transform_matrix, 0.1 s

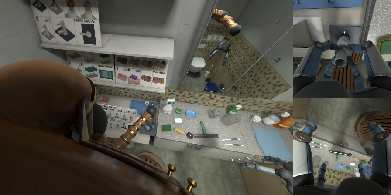R 388 -507 478, 0 0 -100, 0 100 0, 195, tips 0 -110 179, 109 0 179, 0 109 179, -109 0 179. L 412 229 160, -3 9 -100, 92 -38 -6, 45, tips 0 33 178, 33 1 178, 0 -32 178, -32 1 178. Base. Head 33 54. Camera 94 36 1122, 49 32 -81, 54 -84 0
right matrix: -1.000 0.001 -0.002 0.388 0.001 1.000 0.002 -0.507 0.002 0.002 -1.000 0.478; gripper: 0.195; thumb: 0.000 -0.110 0.179; index: 0.109 0.000 0.179; middle: 0.000 0.109 0.179; ring: -0.109 0.000 0.179
left matrix: 0.382 0.924 -0.026 0.412 0.921 -0.379 0.088 0.229 0.072 -0.057 -0.996 0.160; gripper: 0.045; thumb: 0.000 0.033 0.178; index: 0.033 0.001 0.178; middle: 0.000 -0.032 0.178; ring: -0.032 0.001 0.178
base: 0.000 0.000 0.000
head: 0.574 0.944

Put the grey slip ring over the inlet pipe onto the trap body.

right matrix: -1.000 0.001 -0.001 0.388 0.001 1.000 0.001 -0.507 0.001 0.001 -1.000 0.478
left matrix: 0.374 0.927 -0.027 0.412 0.924 -0.371 0.089 0.229 0.072 -0.059 -0.996 0.159; gripper: 0.043
